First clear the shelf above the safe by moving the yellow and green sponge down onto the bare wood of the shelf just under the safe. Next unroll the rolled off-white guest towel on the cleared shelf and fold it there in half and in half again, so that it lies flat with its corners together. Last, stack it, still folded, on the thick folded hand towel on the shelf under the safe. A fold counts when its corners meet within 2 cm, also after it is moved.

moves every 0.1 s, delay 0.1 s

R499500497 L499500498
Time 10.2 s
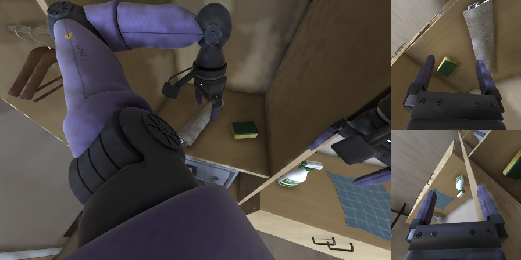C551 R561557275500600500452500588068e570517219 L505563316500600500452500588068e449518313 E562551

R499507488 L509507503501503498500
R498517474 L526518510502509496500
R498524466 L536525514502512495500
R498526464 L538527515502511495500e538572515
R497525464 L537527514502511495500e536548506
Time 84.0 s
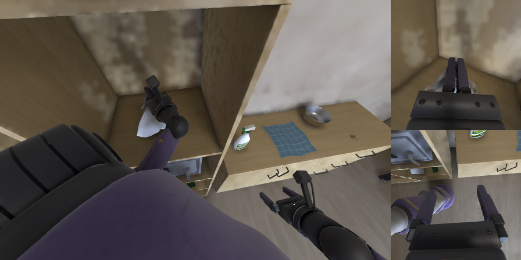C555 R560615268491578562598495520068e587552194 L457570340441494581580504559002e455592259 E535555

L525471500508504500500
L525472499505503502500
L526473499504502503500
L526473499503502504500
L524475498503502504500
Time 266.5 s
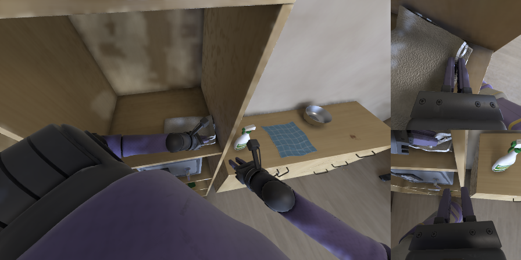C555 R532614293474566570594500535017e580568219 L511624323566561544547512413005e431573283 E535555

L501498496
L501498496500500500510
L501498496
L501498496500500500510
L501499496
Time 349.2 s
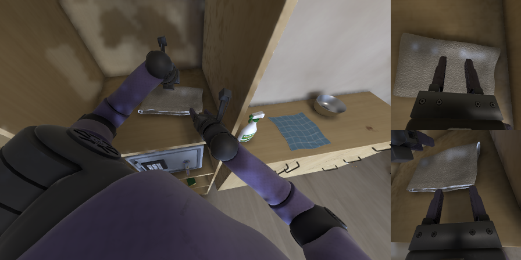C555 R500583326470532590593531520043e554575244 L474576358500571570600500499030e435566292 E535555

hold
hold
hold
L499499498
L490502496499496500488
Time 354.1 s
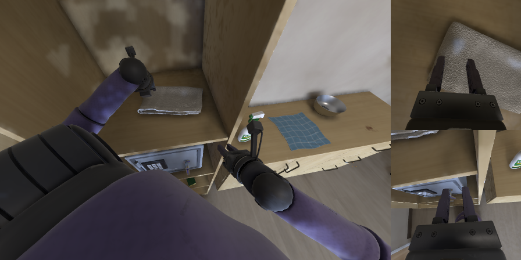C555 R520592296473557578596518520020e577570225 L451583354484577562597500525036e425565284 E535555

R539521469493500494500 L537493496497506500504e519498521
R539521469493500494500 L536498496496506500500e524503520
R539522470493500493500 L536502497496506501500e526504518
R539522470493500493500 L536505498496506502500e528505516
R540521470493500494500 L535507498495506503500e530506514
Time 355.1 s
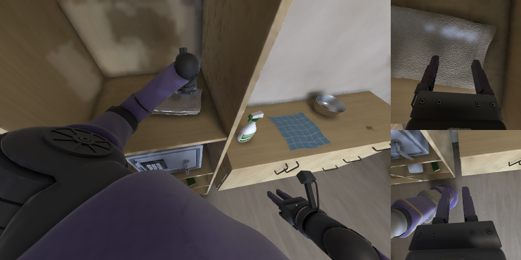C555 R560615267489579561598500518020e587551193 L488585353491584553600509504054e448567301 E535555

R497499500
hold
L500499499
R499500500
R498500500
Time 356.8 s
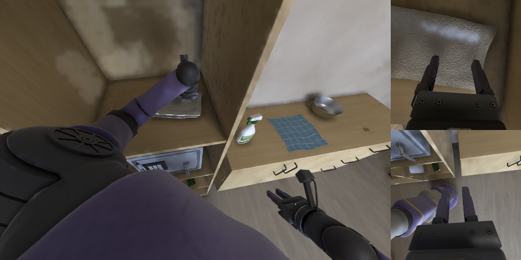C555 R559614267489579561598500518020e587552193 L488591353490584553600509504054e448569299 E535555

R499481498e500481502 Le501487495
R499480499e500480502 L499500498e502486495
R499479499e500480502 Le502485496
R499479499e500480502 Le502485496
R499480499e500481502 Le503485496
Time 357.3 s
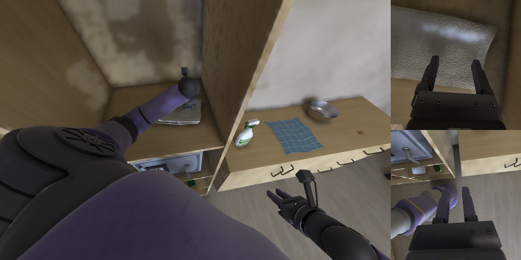C555 R559614267489579561598500518020e587552194 L488602353490584553600509504054e447572296 E535555

R499481499e500482502 Le504485497
R499482498e500483502 L499499498e504487497
R499484498e500485502 Le504489498
R499487499e500487502 Le504490498
R499489499e500490502 Le504491499
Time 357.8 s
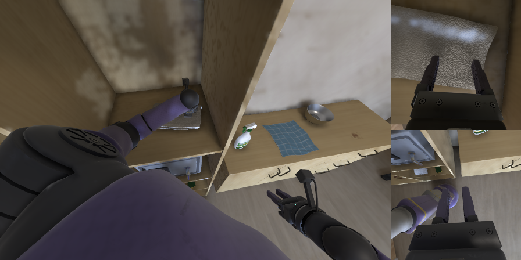C555 R559614267489579561598500518020e587552193 L488612353490584553600509504054e448575293 E535555

R499491499e500493502 L500498498
R499494498e500495502
hold
hold
L499499499
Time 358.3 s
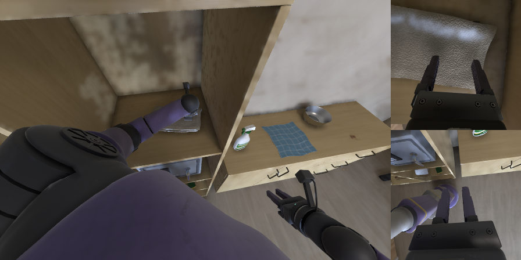C555 R559615267489579561598500518020e587552193 L488616353490584553600509504054e449576292 E535555

hold
hold
L497509500500500496500
L495520501500500492500
R499499499 L496521500500500493500
L497517499
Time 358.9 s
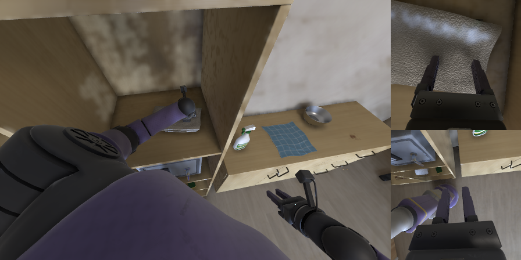C555 R559615267489579561598500518020e587552193 L487622354496585552600502504054e447576291 E535555

L495512499500500499500
L491507498
L486502498
L482500498
L480500498
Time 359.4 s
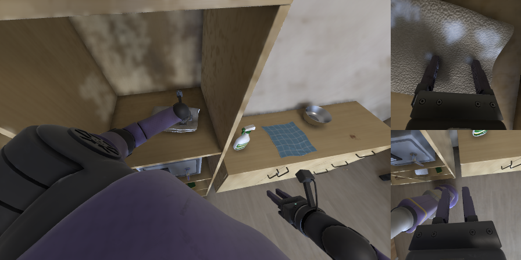C555 R559615267489579561598500518020e587552194 L482627354498585553600500504054e444577289 E535555

L480500498
L480500499
L481500499
L486495499
L492489499500500500492
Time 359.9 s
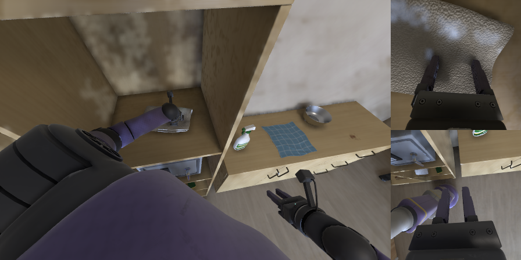C555 R560615267489579561598500518020e587552194 L473627354498585553600500504054e437574288 E535555

L499485499501500502500
L508483499502500503482
L517484499504501506500e514506505
L524486499505502509484e522510506
L528486499506503509500e526509507
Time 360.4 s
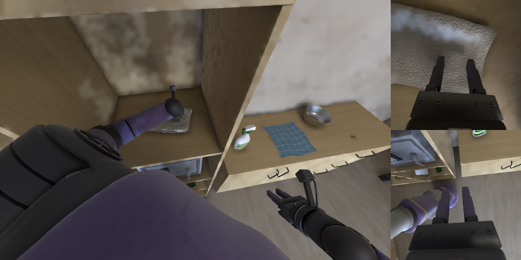C555 R560615267489579561598500518020e588552194 L477619354493583556600507503029e438573289 E535555

L526487499506503509500
L515492498
L504497498501500501500
hold
hold
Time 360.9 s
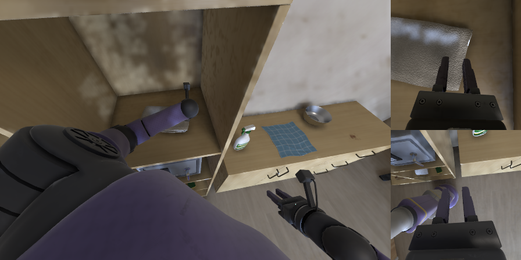C555 R559615267489579561598500518020e587552193 L485615354486578561599517501022e446576291 E535555

hold
hold
L500500500
L499500500
hold
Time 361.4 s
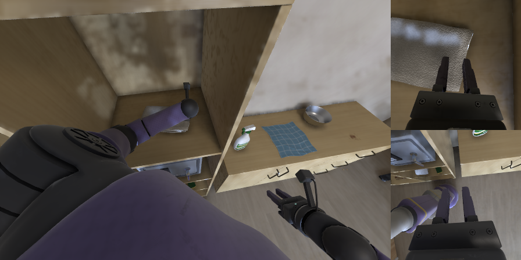C555 R560615267489579561598500518020e587552194 L486615354486578561599517501022e447576291 E535555

hold
L492501498498500498507
L487503497495500496515
L486504497494500495500
L485504497495500494509
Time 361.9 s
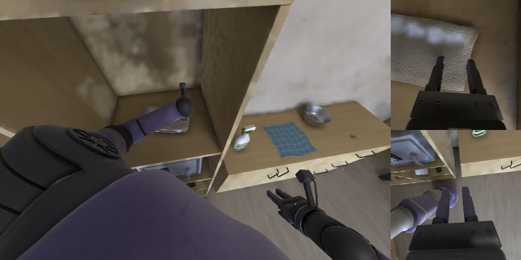C555 R559615267489579561598500518020e587552194 L482616354489581557599513500037e444575291 E535555

L485504497495500494500
L486503497495500495508
L487504497495500495500
L488506497495500496500
L491510497496500497500
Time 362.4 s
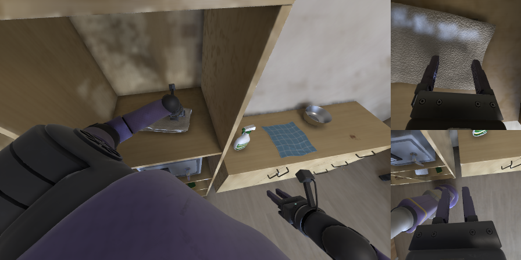C555 R560615267489579561598500518020e587552194 L475619353498587549600502499054e437572290 E535555

L495514498
L499517498
L500516498
L500510498
hold
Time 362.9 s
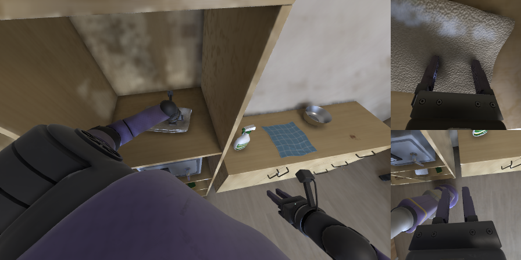C555 R560615267489579561598500518020e587552194 L473627353500588547600501499054e437573288 E535555

hold
hold
L500501498
L500502498499501499490
hold
hold
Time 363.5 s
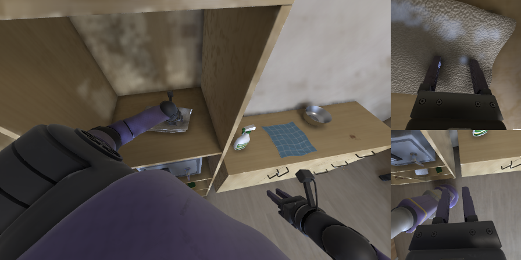C555 R560615267489579561598500518020e587552194 L473628353501588547600500499048e437573288 E535555

hold
L500502498500500500490
L500501498500500500490
L499501498
hold
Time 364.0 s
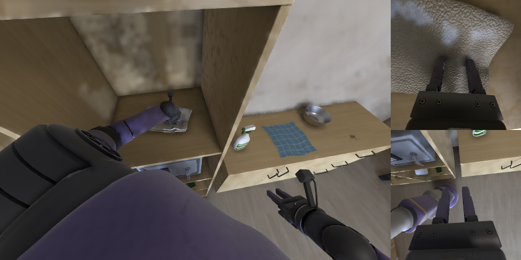C555 R560615268489579561598500518020e587552194 L473628353501588547600499498035e437573289 E535555

L499501498500500500490
L499501498500500500490
L499502498500500500490
hold
L499501498
L499501498499500500490
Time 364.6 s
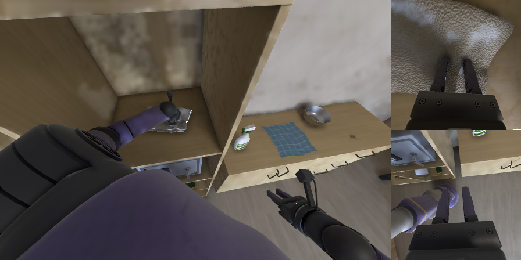C555 R560615268489579561598500518020e587552194 L473628353501588547600499498026e437573288 E535555

hold
hold
L499501498500500500491
hold
L499501499500500501495
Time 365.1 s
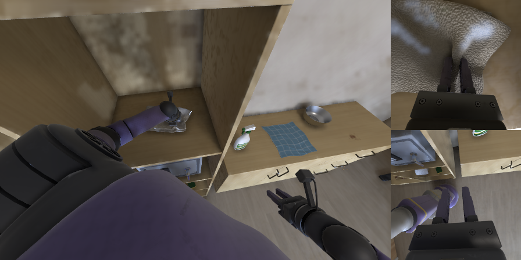C555 R560615268489579561598500518020e587552194 L473628353502588547600499498013e437573288 E535555

L499501499500500501493
L499501498499500500494
L499501498499500500495
L499501499500500500495
L499500498500500500495
L499499498
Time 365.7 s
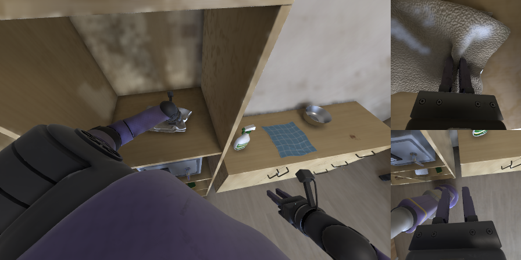C555 R560615268489579561598500518020e587552194 L473628353501588547600500498010e437573289 E535555

hold
L500499499
L499498498
hold
hold
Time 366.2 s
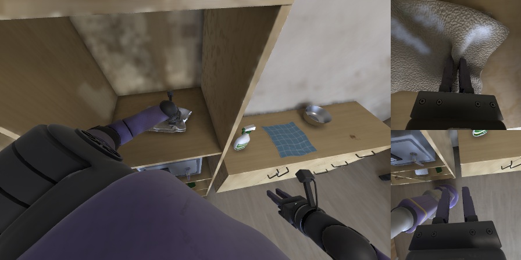C555 R560615268489579561598500518020e587552194 L473627353501588547600500498009e437573288 E535555

L498499498
L496499498501499500510
L497500498
L498501498
L497501499500500500497
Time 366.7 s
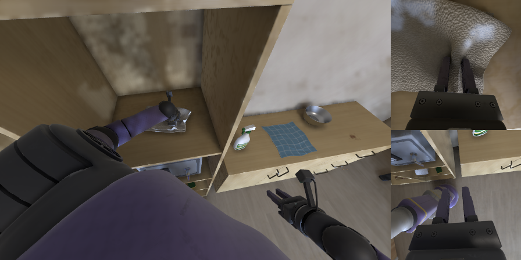C555 R560615267489579561598500518020e587552194 L472627352501588547600500499019e436573288 E535555

L496501499500500500505
L495500499
L494500499500500500515
L494500499
L495500499499500500508
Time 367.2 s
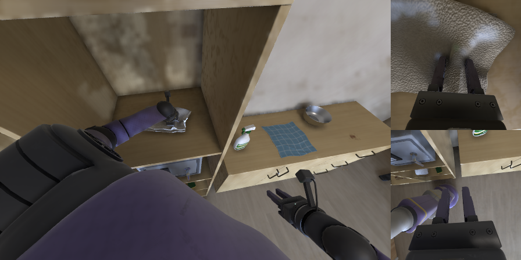C555 R560615267489579561598500518020e587552194 L470627353501588547600500499031e435572288 E535555

L495500499
L495500499500500500508
L494500498
L494500498500500500507
L494501499
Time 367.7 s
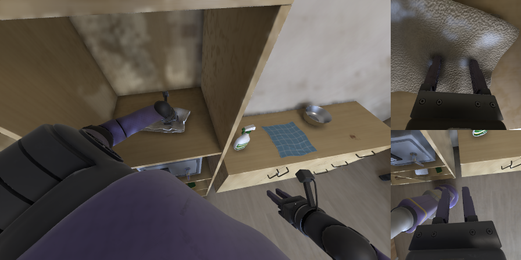C555 R560615267489579561598500518020e587552194 L468627352501588547600500499052e433571288 E535555

L495501499
L496500499
hold
hold
L499498499500500509500
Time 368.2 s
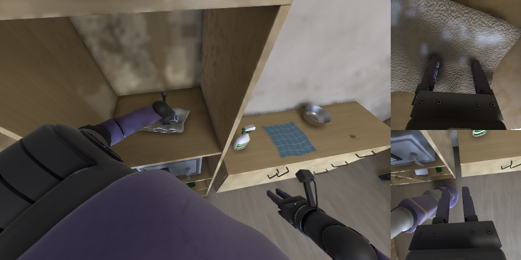C555 R560615267489579561598500518020e587552194 L467628352501588547600499499053e432570287 E535555

L499497499501500516490
L502498499501499513490
L504499499500499507490
L504499499500500505490
L505499498500500505490
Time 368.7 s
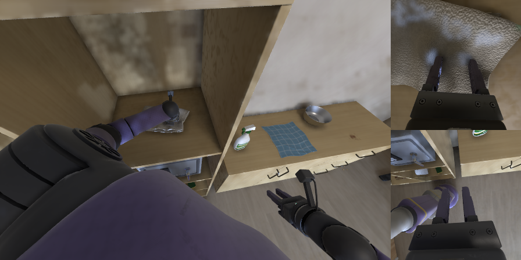C555 R560615267489579561598500518020e587552194 L468627353485587547598518500040e437572290 E535555

L504500498500500505490
L504500499500500505490
L504500499500500505495
L503500498
L501502498500500494500
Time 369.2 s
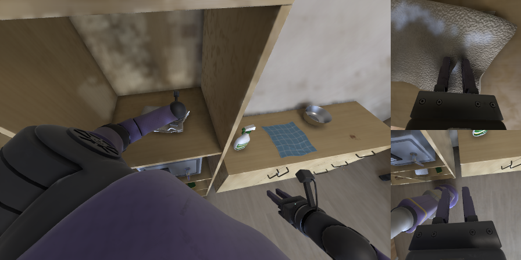C555 R560615267489579561598500518020e587552194 L471627352477585547596527499019e442574291 E535555

L500503498500500486500
L498503498500500483500e487499492
L498502499499500482500
L499501499499501481500
L499499499500500481500
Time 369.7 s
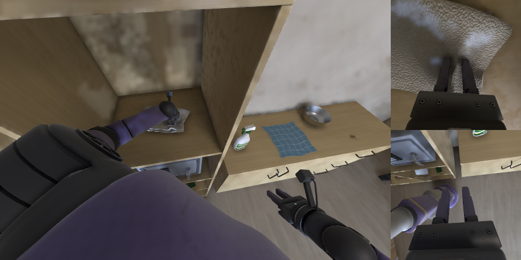C555 R560615267489579561598500518020e587552194 L471628352500588547600500499020e437573288 E535555

L499498499500500481500
L499498499500500483512
L501498499
L505499499500500500523
L507500498500500505500
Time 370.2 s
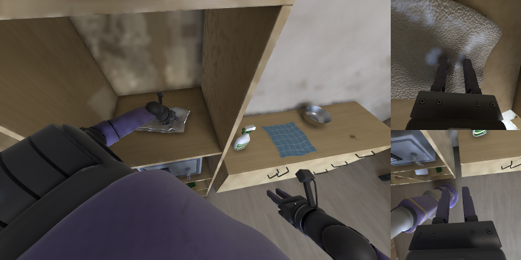C555 R560615268489579561598500518020e588552194 L471627353522586547597475499033e430570285 E535555

L506500498500500506515
L506500499500500505500
L505500499500500504514
L506501498500500504500
L506501498500500504500
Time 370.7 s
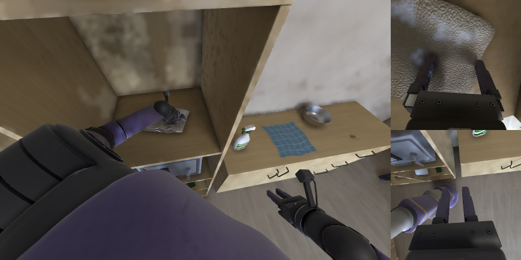C555 R560615268489579561598500518020e587552194 L475627352513587547599486499068e434572287 E535555

L505501499500500506500
L502502499501500509500
L501503499501500510500
L501504499500500510500
L500503499500500510500
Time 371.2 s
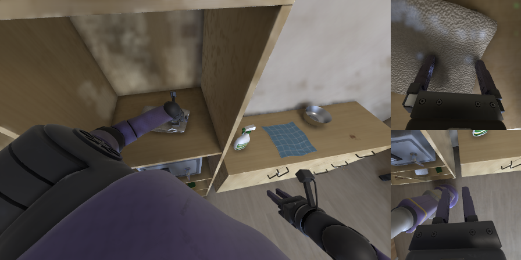C555 R560615268489579561598500518020e587552194 L476628352501588547600500499068e439574289 E535555

L500503498500500509500
L500502498500500505500
hold
L499501499500500500500
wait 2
L500502498
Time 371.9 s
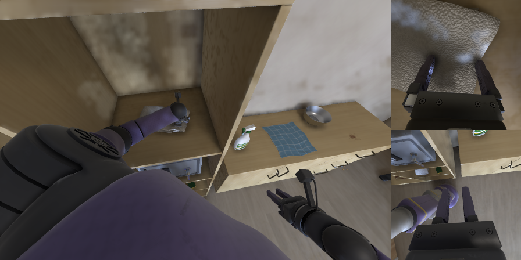C555 R560615268489579561598500518020e587552194 L477629353489587547599513499068e443575291 E535555

L500503498499500500490
L499503498499500500490
L498503498500500501500
L496502499500500502497
L495502499500500501490
